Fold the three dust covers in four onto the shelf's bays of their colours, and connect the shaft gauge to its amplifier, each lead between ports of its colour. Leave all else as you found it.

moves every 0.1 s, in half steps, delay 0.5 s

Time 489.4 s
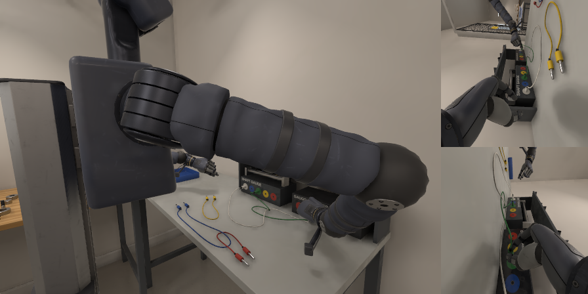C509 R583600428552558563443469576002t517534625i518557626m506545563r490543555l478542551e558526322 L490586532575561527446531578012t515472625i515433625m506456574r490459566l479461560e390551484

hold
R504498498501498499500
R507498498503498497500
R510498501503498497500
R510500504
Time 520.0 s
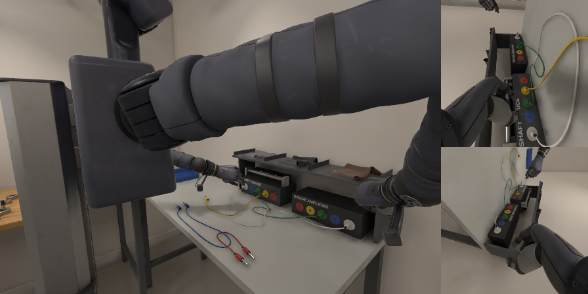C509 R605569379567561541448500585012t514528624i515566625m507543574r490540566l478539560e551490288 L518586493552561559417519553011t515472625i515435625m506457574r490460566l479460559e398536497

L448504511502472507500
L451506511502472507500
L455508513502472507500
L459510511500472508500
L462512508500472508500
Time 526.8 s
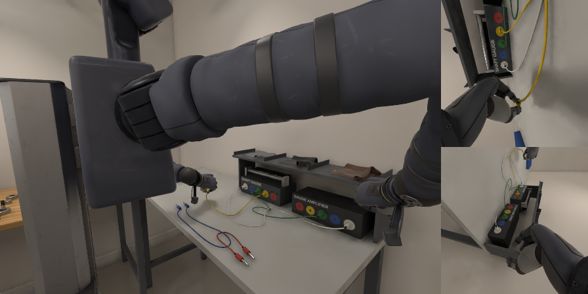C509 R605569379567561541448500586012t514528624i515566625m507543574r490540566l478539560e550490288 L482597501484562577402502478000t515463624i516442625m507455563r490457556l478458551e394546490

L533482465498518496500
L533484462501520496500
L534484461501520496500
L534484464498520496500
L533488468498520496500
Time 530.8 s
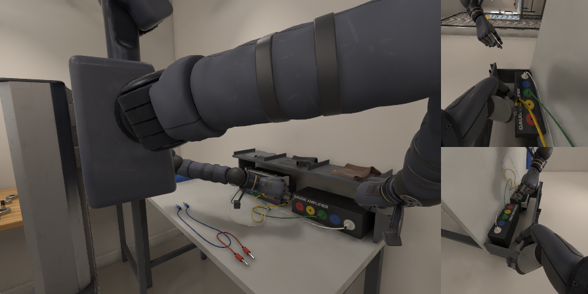C509 R606569379567561541448500586012t514528624i515566625m507543574r490540566l478539560e550490288 L565587440571559538438528573000t516463624i516442625m507455563r490457556l478458551e448558479

L511522503
L511528500
L511532500t502470486i506530484
L510534501t501478491i504523490m500499499l500500499
L506526500t500485495i503516494
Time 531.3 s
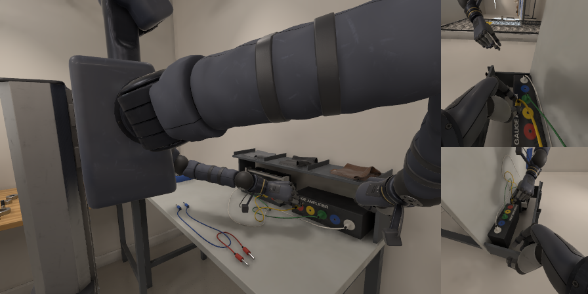C509 R606569379567561541448500586012t514528624i515566625m507543574r490540566l478539560e550490288 L573591438574558533442531576000t516463624i516442625m507455563r490457556l478458551e453558476

hold
L499502501t503484494i501517493
Lt504483494l501500501
Lt505482494i503518493m500501501
Lt504481493
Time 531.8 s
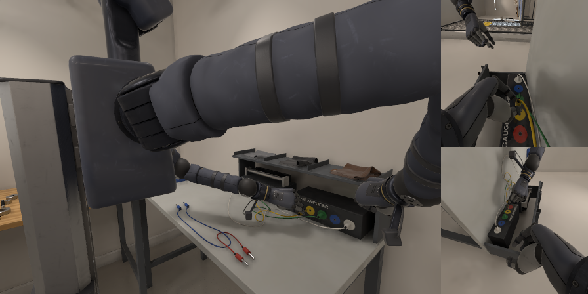C509 R606569379567562541448500586012t514528624i515566625m507543574r490540566l478539560e550490288 L576599438574558532443531576000t514464624i517442625m507455562r490457556l478458550e454562471

Li503519492
L500500500t504480492
Lt505479492i503520492
hold
L503498500t504478491i502522490
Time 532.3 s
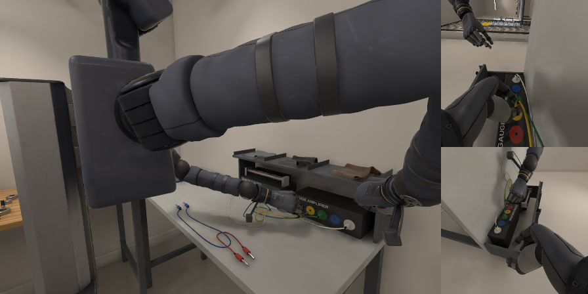C509 R605569379567561541448500586012t514528624i515566625m507543574r490540566l478539560e551490288 L575600438574558533443531576001t514464624i517442625m507455562r490457556l478458551e454562471

L504498501499496501500t505477491i497522489
L507498504497492503500t508477491i497523489
L511498505499492501500t511477491i498523489
L512498508499494501500i501523489
L509498508t510481493i503516493
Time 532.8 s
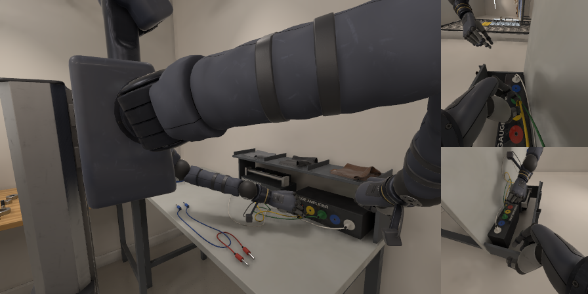C509 R605569379567561541448500586012t514528624i515566625m507543574r490540566l478539560e551490288 L576600438574558533443531576000t514463624i524443626m507455563r490457556l478458551e454562471

L507498507500498500500t499487495i502510496
Lt499484493i503513494
Lt497500501i499498502m499501512r500503510l501503509
Lt498500502
Li495500501m500500509
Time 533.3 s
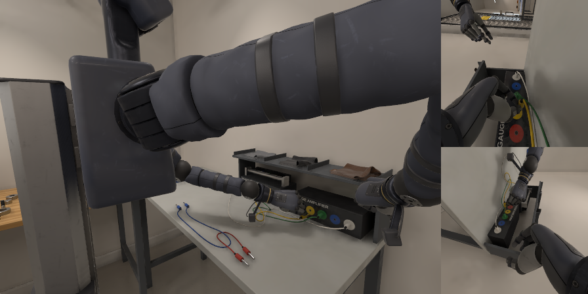C509 R606569379567561541448500586012t514528624i515566625m507543574r490540566l478539560e550490288 L578600440571560536438531572000t518459623i517449623m507455563r490457556l478458551e456562469

Li499503500l500500502
Lt501487495i502513495m500500499r500500499l500500499
L500500500501502501500t502485494i503514494m500500498
L500500503504506501500t501495497i501504497m500500499
L502500507504510501500t501508500i499492500m500500501r500500501l500500501
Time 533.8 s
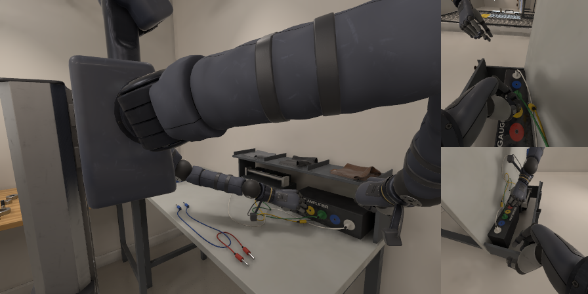C509 R605569379567561541448500586012t514528624i515566625m507543574r490540566l478539560e550490288 L579599440571560536438531572000t515459625i517446625m506457574r490460565l479461559e456562469

L502500510506514503500t500514500i498487500
L502498513506516503500i498488501
L503498511507516504500
L502500510507516504500
L502498510507516504500
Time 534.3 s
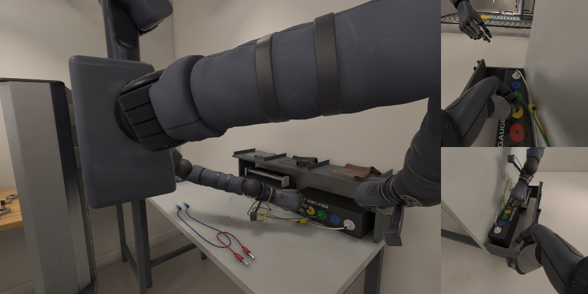C509 R605569379567561541448500586012t514528624i515566625m507543574r490540566l478539560e550490288 L579599441572560535440529574000t515458624i517447625m506456573r490460564l479461558e458559472

L502500510507518504500
L503500508507518504500
L503500508509518503500
L503498506509520503500
L503500506509520505500
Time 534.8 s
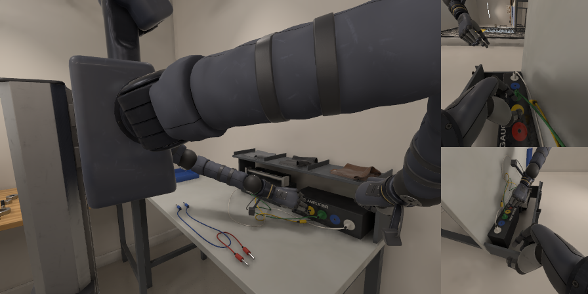C509 R606569379567561541448500586012t514528624i515566625m507543574r490540566l478539560e550490288 L579599443575560528450523584011t515471624i515435625m506456574r490460566l478461560e463548479

L502500507509520505500
L500500506510520504500
L500500503510520504500
L501502501509520503500
L500508503509520503500
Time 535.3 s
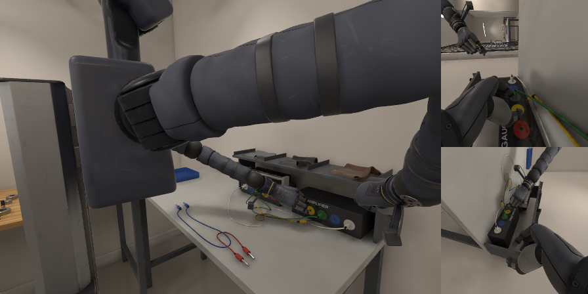C509 R605569379567561541448500586012t514528624i515566625m507543574r490540566l478539560e550490288 L580599445578560520465514593011t515472624i515435625m506456574r490460566l478461560e470536483

L500514503509518503500
L501514501509516503500
L500514497507514501500
L496510493
L491508486
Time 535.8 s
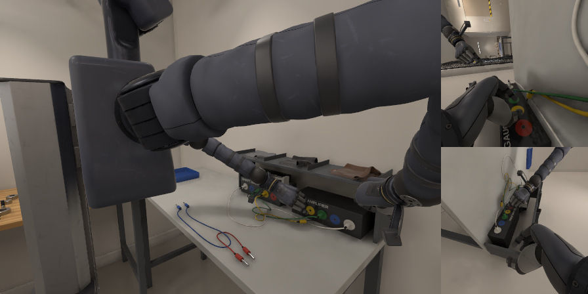C509 R605569379567561541448500586012t514528624i515566625m507543574r490540566l478539560e550490288 L581600445579561510483505598011t515472624i515435625m506456574r490460566l478461560e476528482

L488506486
L488506486
L490508490
L491510495
L493512499
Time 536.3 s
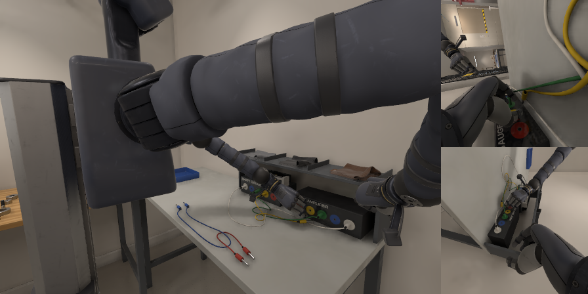C509 R606569379567562541448500586012t514528624i515566625m507543574r490540566l478539560e550490288 L580603444579561505494500600011t515472624i515435625m506456574r490460566l478461560e478528479

L493512499
hold
hold
hold
L500502500
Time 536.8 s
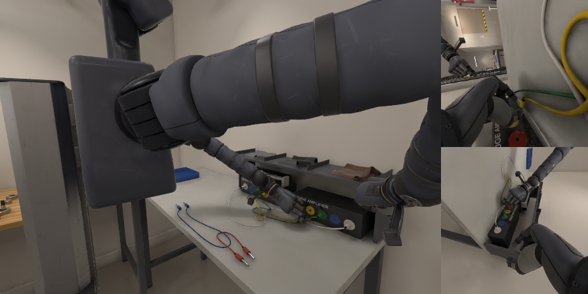C509 R606569379567561541448500586012t514528624i515566625m507543574r490540566l478539560e551490288 L578605442579561505494500600011t515472624i515435625m506456574r490460566l478461560e477530480

L499506499
L496508496
L496508496
L497506497
L497506497
hold
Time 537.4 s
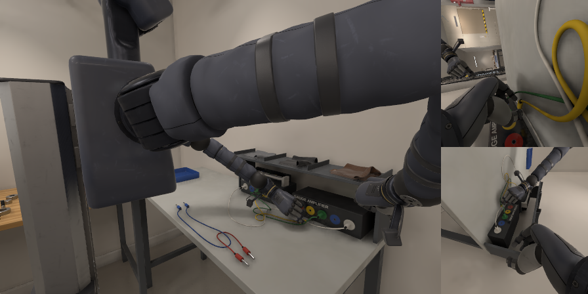C509 R605569379567561541448500586012t514528624i515566625m507543574r490540566l478539560e551490288 L577607442579561505494500600011t515472624i515435625m506456574r490460566l478461560e476531480

hold
hold
Lt500496500i500504500
Lt500495500i500505500
Li501505500
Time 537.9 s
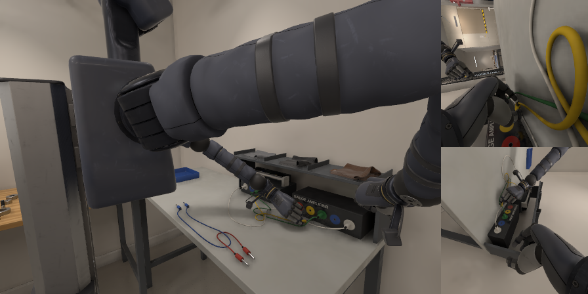C509 R605569379567561541448500586012t514528624i515566625m507543574r490540566l478539560e551490288 L576609441579561505494500600011t515472624i515435625m506456574r490460566l478461560e476532479

Lt500496500i501506500
R500500500 Lt500497500i501506500
Lt500497500i501507499
Lt501494498i502510497
Lt502480493i504523491m500500497r500500498l501499498
Lt504469486i507533483r500500497
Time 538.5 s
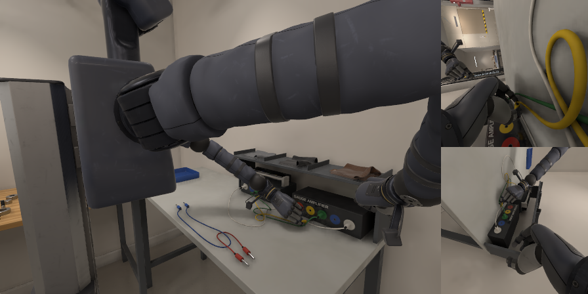C509 R605569379567561541448500586012t514528624i515566625m507543574r490540566l478539560e550490288 L576609441579561505494500600004t515467624i515439626m506456574r490460566l478461560e476532479

Lt504466484i507535481m500500497l501500497
Lm500500497r500500497l501500498
Lm500500497r500500497l501500498
L499496501499496501500i507535481m500500497l500500498
L497488500497490500500t506466484m500500497r500500497l500500498
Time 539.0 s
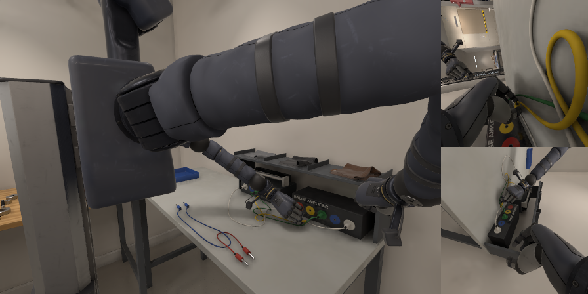C509 R605569379567561541448500586012t514528624i515566625m507543574r490540566l478539560e550490288 L576609441579561505494500600001t515465624i516442626m506456573r490460565l479461559e476532479

L499482499496488499500t506468486i506532483m500500497l500500498
L498480496494486500500t505476491i504525489m500500497r500499497l500499498
L498480496493486499500t505483494i503518493m500500497r500499497l500499498
L497482497494486497500m500500497l500499498
L496484496493484496500m500499498r500499499
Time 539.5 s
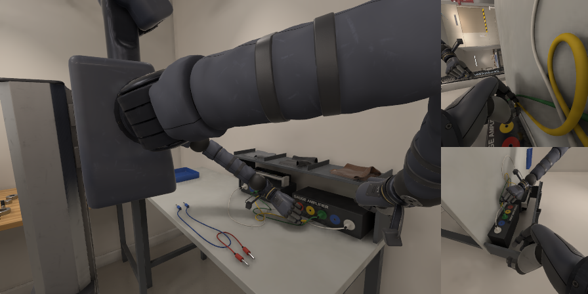C509 R606569379567562541448500586012t514528624i515566625m507543574r490540566l478539560e550490288 L576608441578562507490501600000t512465624i516444626m506456568r490460560l479460555e475532480

L497482497491484497500l500499499
L496484496491486497500
L496482496491484495500r500498499
L497484494491484495500
L497482494490484496500
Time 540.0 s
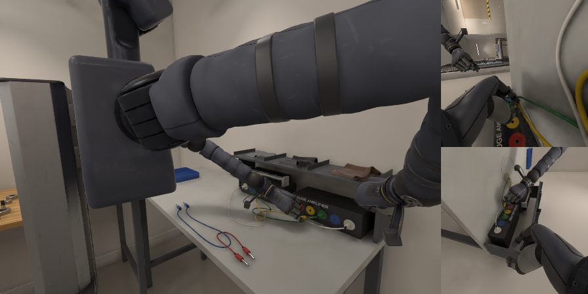C509 R606569379567561541448500586012t514528624i515566625m507543574r490540566l478539560e550490288 L575603440578561513479506598001t512465624i519444626m506456563r490459557l478459552e472533483

L497484494490484496500
L497488494490484496500
L498492496493484496500
L498494496493484496500
L500498494493486496500
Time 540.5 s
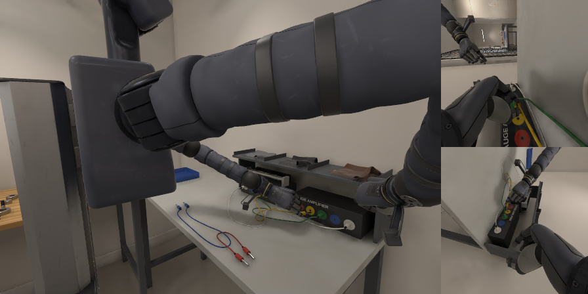C509 R605569379567561541448500586012t514528624i515566625m507543574r490540566l478539560e550490288 L575599439578560519465515593001t512465624i519444626m506455563r490457556l478458551e465539485

L501502496493486496500
L503506497493486496500
L503510497493486496500
L506514497496488496500
L504516498497490497500t505480494i501520492
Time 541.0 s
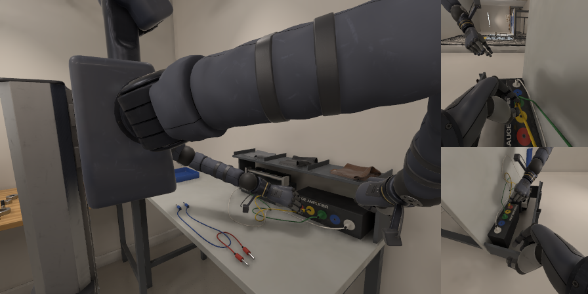C509 R605569379567561541448500586012t514528624i515566625m507543574r490540566l478539560e550490288 L574596438576560526452524584001t512465624i519444626m506455563r490457556l478458551e458550481

L503510500t505482495i500519493
L500502500500498497500
Lt507485495
L499500499i502520492
hold
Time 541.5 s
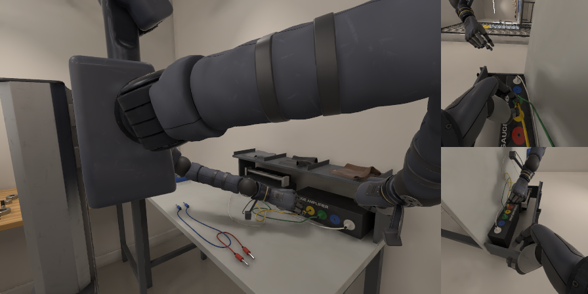C509 R605569379567561541448500586012t514528624i515566625m507543574r490540566l478539560e550490288 L575599438574559532443530577000t512465624i523445626m506455563r490457556l478458551e454561473

hold
L501500501499498501500
L501500501499496501500t505483495i503517494
L503500500499496501500t505484495i503516494
L501502499499496501500t505485496i503515495
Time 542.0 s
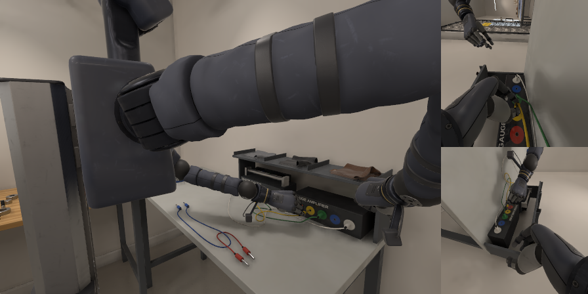C509 R605569379567561541448500586012t514528624i515566625m507543574r490540566l478539560e550490288 L575599438575558532443531576001t511465625i516443626m506455563r490457556l478458551e454562471

L503502500499494501500t504486496
L504502498500494503500i501514495
L504500501499496501500
L503500503499498501500t504486496
L504500504
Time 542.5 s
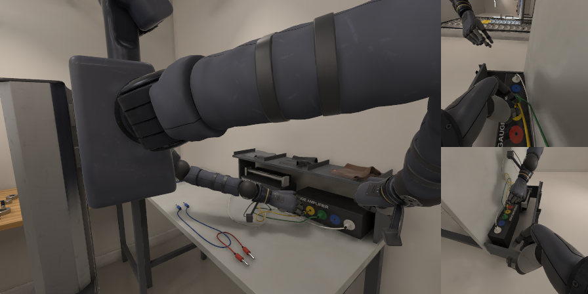C509 R605569379567561541448500586012t514528624i515566625m507543574r490540566l478539560e550490288 L576600438573559534440531574001t512466625i517443627m506455563r490457556l478458551e454563470

L506498505i502513495
L507498504
L509500503t503486496
L509500503
L504498504
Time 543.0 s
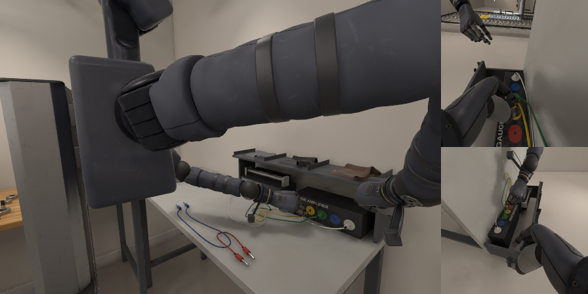C509 R605569379567561541448500586012t514528624i515566625m507543574r490540566l478539560e550490288 L577600438571561536438531572002t512466625i516443626m506455563r490457556l478458551e455563469

L504498504
L504502504
L506502503
L504500504
L503500503
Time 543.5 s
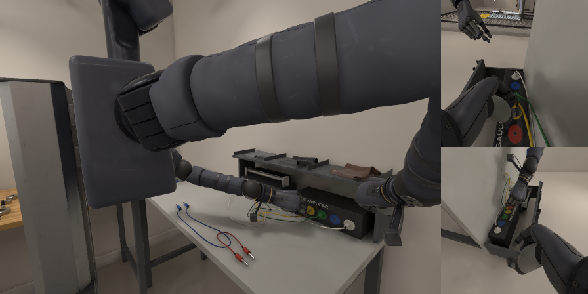C509 R606569379567561541448500586012t514528624i515566625m507543574r490540566l478539560e550490288 L579600439571561536438531572002t512466625i516443626m506455563r490457556l478458551e457562469

L503500503
hold
hold
Lt502486496i502513496
hold
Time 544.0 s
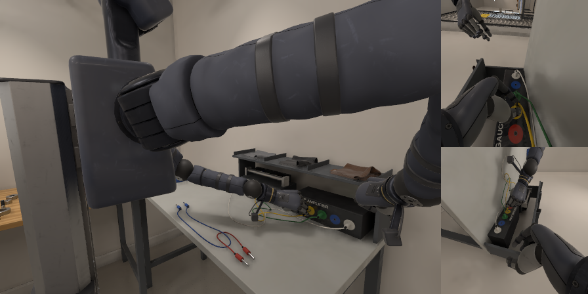C509 R606569379567561541448500586012t514528624i515566625m507543574r490540566l478539560e550490288 L580600440571561536438531572002t512466625i516443626m506455563r490457556l478458551e458561469

L501500501t502484495i503516495
L504500504t503477491i504523490m500500501r500501501
L506498505t504470488i505529486
L507498507t505467485i505532483r499500500
L507498507t506464483i505534481m500500499
L510498507t508463482i506535480
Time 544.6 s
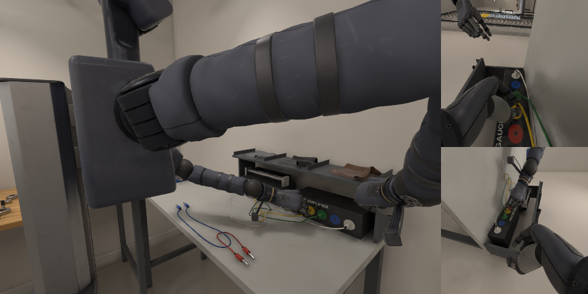C509 R605569379567561541448500586012t514528624i515566625m507543574r490540566l478539560e550490288 L580600440571561536438531572002t512466625i516443627m506455563r490457556l478458551e458561469

L510500507
L510500507
L512500508
L513500510
L515500514
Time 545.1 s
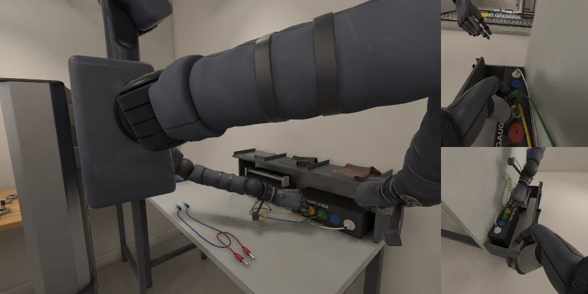C509 R605569379567561541448500586012t514528624i515566625m507543574r490540566l478539560e550490288 L581600441571561536437531572000t509465624i517445626m506455563r490457556l478458551e459560469

L516500515
L516500515
L515500514
L513500512
L512500514
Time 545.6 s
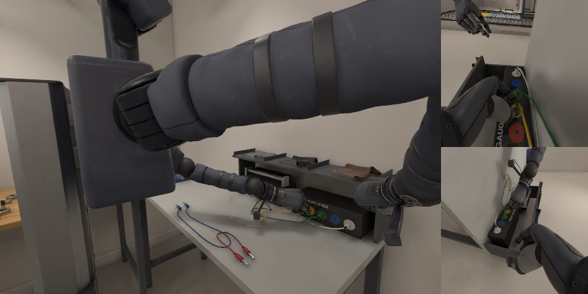C509 R605569379568561541448500586012t514528624i515566625m507543574r490540566l478539560e550490288 L582600442571561535438531572000t510465624i517444626m506455563r489457556l478458551e461559469

L512500514
R503502503 Lt510464482
hold
hold
hold
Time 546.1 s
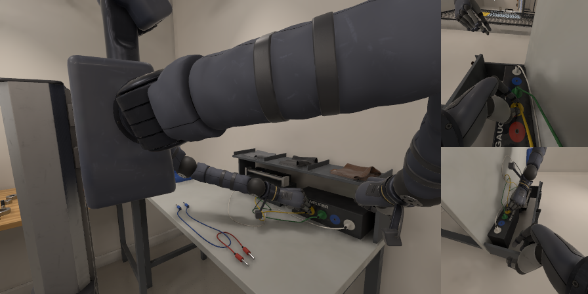C509 R605569379567561541448500586012t514528624i515566625m507543574r490540566l478539560e550490288 L584600444571561535438531572000t510465624i517444626m506455563r489457556l478458551e462558469

L509500511
L507500510
L504500507
L502498504
L499498501
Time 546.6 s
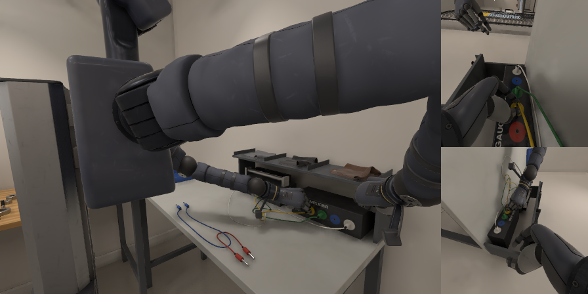C509 R605569379568561541448500586012t514528624i515566625m507543574r490540566l478539560e551490289 L584599444571561535438531572000t511465624i517444626m506455563r489457556l478458551e462558469

R500500500 L497498500
L497498500
hold
L497498500
hold
hold
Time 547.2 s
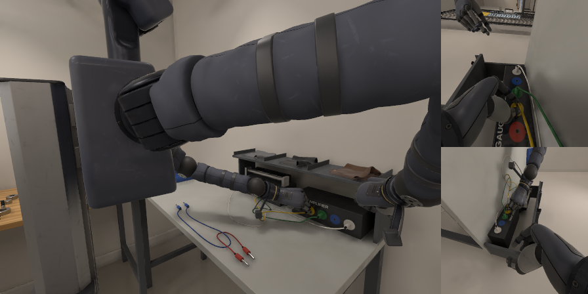C509 R606569379567562541448500586012t514528624i515566625m507543574r490540566l478539560e551490289 L584600444571561536437531572000t510464624i517444626m506455563r489457556l478458551e461559470

Lt506481493i503519492
Lt501500500i500501500
Lt500502500i498499500
Lt499503500i496498499
Lt500504500i499498499
Lt501507500i498492499m500500502r500501502l500501501
Lt503506500i498492499m500503504r500500504l501503503
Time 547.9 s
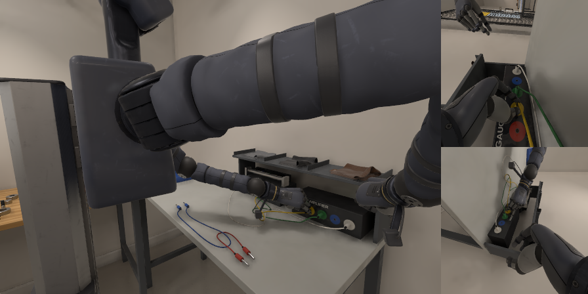C509 R606569379567562541448500586012t514528624i515566625m507543574r490540566l478539560e551490288 L584599444571561536437531572000t511464624i521443627m506455563r489457556l478458551e461559470

Lt503503500i498495499m500500505r500501504l500501504
Lt503500500m500502505r500502506l501501503
Li500501500m500500507
Li500501500r500501504l500499503
Lm500499504l500500503
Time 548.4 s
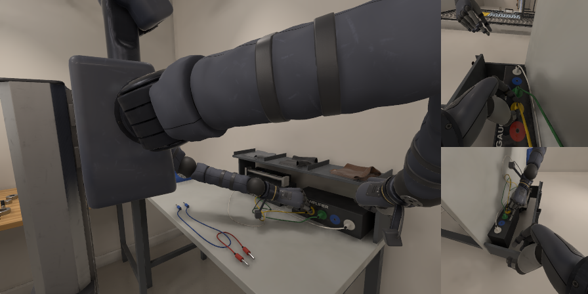C509 R606569379567561541448500586012t514528624i515566625m507543574r490540566l478539560e550490288 L583599444571561536438531572011t511472624i516435626m506456565r490458558l478460552e461559470

Lr500500502l500500503
hold
Ll501500501
L494492497
L484480491
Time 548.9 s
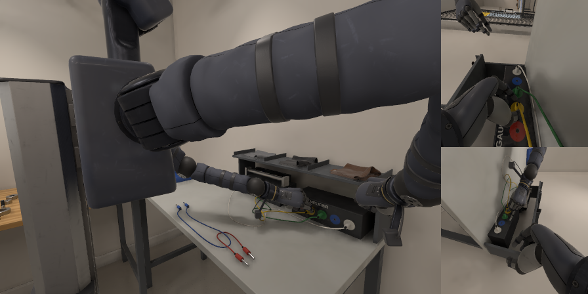C509 R606569379567561541448500586012t514528624i515566625m507543574r490540566l478539560e550490288 L584599444571561536438531572012t514472624i515434625m507457573r490460565l478460557e461559470

L477470489
L473466488
L471468489500498500500
L471476489501494501500
L469480492502492504500
L465480500503490506500
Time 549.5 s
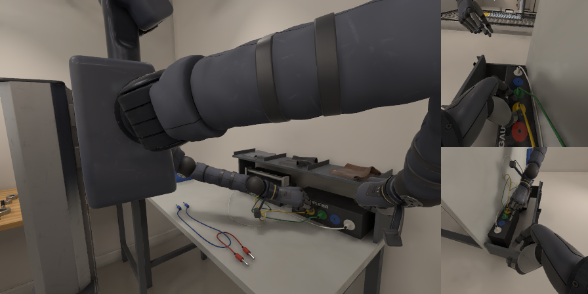C509 R606569379567561541448500586012t514528624i515566625m507543574r490540566l478539560e550490288 L581597442571561536438531572012t514472624i515434625m507457574r490460566l479460559e459558472

L459482505503488506500
L454482511503488506500
L448482514503488506500
L444482519503488506500
L443484520503488506500
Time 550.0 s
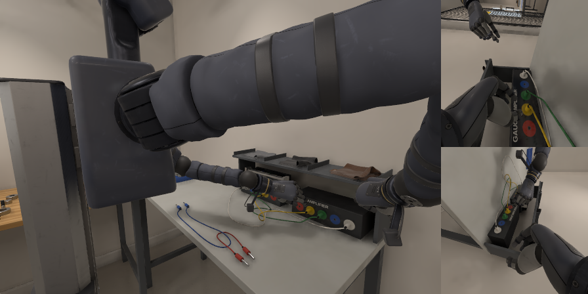C509 R606569379567561541448500586012t514528624i515566625m507543574r490540566l478539560e550490288 L573589440568562539434529569012t514472624i515434625m507457574r490460566l479460559e453559476

L441484524503486506500e462494522
L437488529503486506500
L433490530503486506500
L432490532502486507500
L434490532502486507500
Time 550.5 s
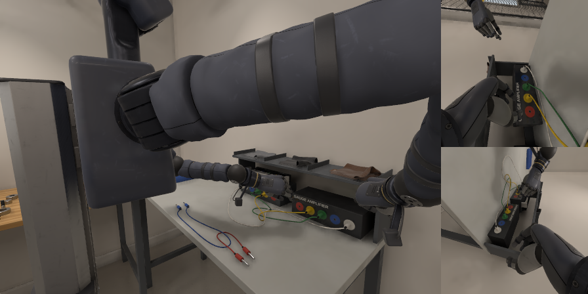C509 R606569379567561541448500585012t514528624i515566625m507543574r490540566l478539560e550490288 L559585444560564548425524562012t514472624i515434625m507457574r490460566l479460559e444559480

L436492530504486507500
L437496526504484507500
L436500524502482507500
L434502523500478506500
L433504525502476504500e459498503
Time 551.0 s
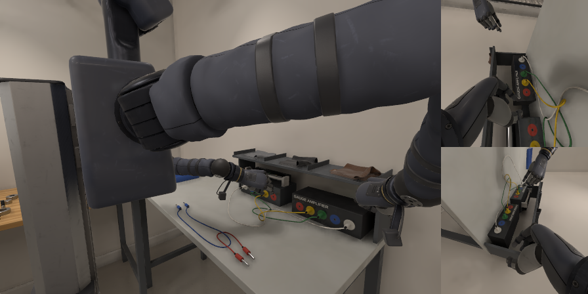C509 R606569379567561541448500585012t514528624i515566625m507543574r490540566l478539560e550490288 L542581452550566556417518553012t514472624i515434625m507457574r490460566l479460559e431557486

L431506523502476504500
L431508526500476506500
L431510529500476506500
L433510527500476506500
L434510526502476504500
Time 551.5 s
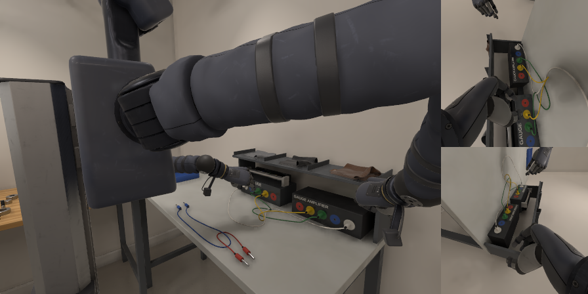C509 R606569379567561541448500585012t514528624i515566625m507543574r490540566l478539560e550490288 L524581460536567564409513538012t514472624i515434625m507457574r490460566l479460559e419556487

L436510527502476504500
L437510529500476506500
L439512530500476506500e466480507
L440514529502478504500
L441516524502478504500
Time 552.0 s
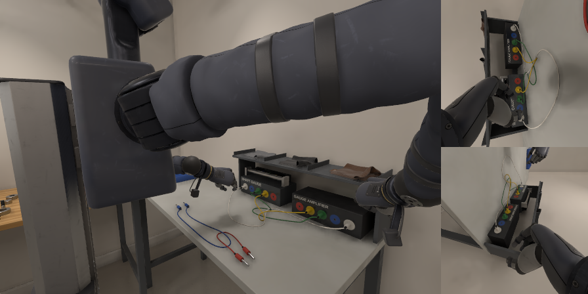C509 R606569379567561541448500585012t514528624i515566625m507543574r490540566l478539560e550490288 L504583467519568571402509518012t514472624i515434625m507457574r490460566l479460559e407555487

L444514521499478504500
L450512518499478504500
L455514515500478506500
L458514515502478504500
L461514512502480504500
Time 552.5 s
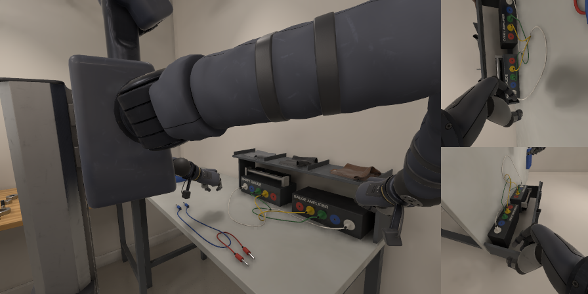C509 R606569379567561541448500586012t514528624i515566625m507543574r490540566l478539560e551490288 L487587475501568573400505497012t514472624i515434625m507457574r490460566l479460559e397550488

L465516511502480504500
L468520508504478504500
L472524506506476503500
L476526502506478503500
L479526502506478503500
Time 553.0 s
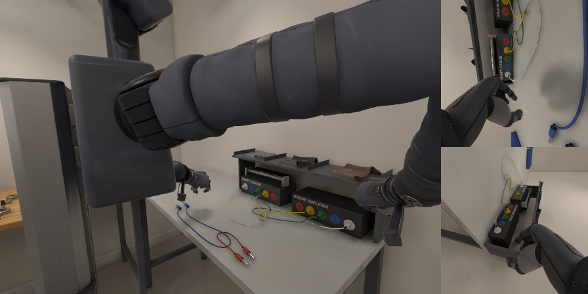C509 R606569379567561541448500586012t514528624i515566625m507543574r490540566l478539560e551490288 L473591479484568571403501477012t514472624i515434625m507457574r490460566l479460559e392548487

L477526503506480503500
L479524505506480503500
L480524503504482504500e508518488
L487518502503486503500
hold
